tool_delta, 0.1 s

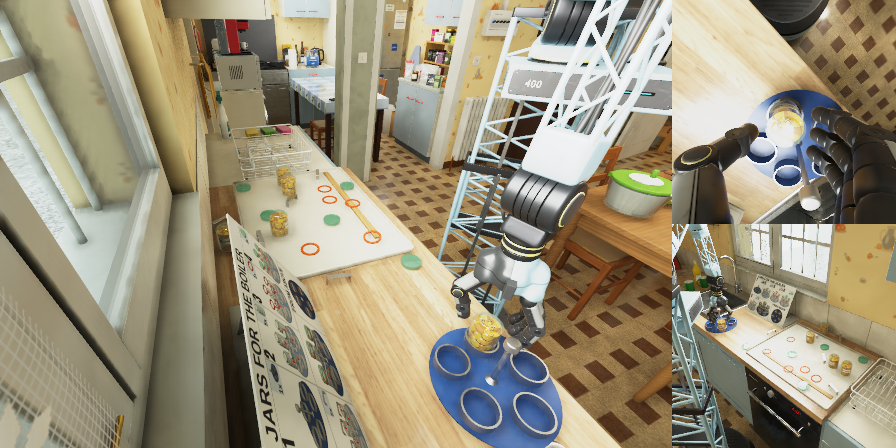R 318 494 385, 3 100 -1, 88 -3 -48, 70, tips 0 -47 176, 30 45 178, 0 46 178, -30 45 178. Camera 589, 1 57 82, 100 -2 0

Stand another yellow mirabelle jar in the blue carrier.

R500480469500500500501t500498500i500502500m500501500r500502500
